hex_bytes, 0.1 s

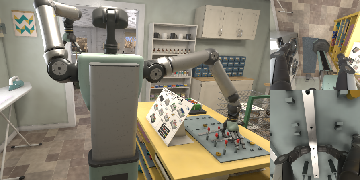R 631 585 937, 0 100 -1, 24 -1 -97, 13, tips 0 -20 127, 23 99 132, 0 12 126, -23 99 132. L -469 70 1206, 0 100 0, 97 0 24, 126, tips 0 76 145, 23 -74 147, 0 -74 147, -23 -74 147. Base. Camera 1432, 1 26 96, 100 -3 0

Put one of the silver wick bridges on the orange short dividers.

800800800800800800FFF8008008008007ED80E8007F47FA800800800800800800800800800000800800800800800800800800800800800800800800800
